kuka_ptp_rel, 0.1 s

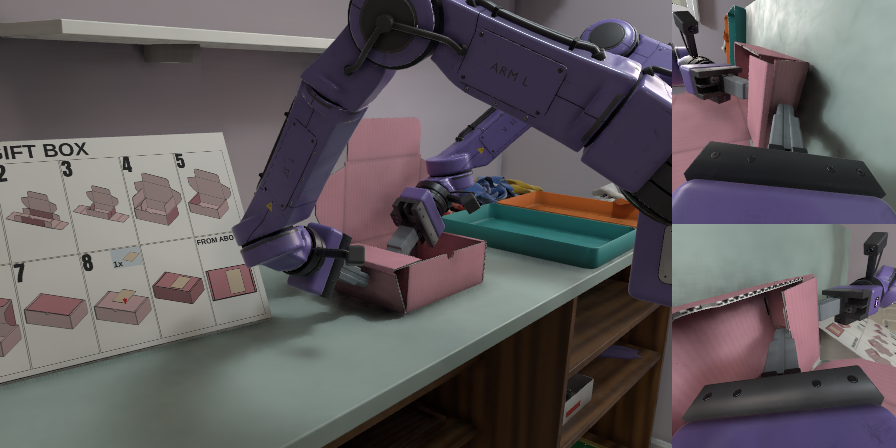R joints 117 11 36 89 40 -36 -10, 522 66 867, 0 79 -61, 1 61 79, 0. L joints 123 20 3 91 75 -76 -32, 521 152 856, 0 -88 -47, 0 47 -88, 0. Torso joints 680. Base. Camera -74 876 1166, 64 -73 -23, -75 -67 2

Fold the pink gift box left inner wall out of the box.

R: PTP_REL {A1 1.06, A2 -0.69, A3 -0.28, A4 0.07, A5 -0.11, A6 -0.05, A7 1.04}
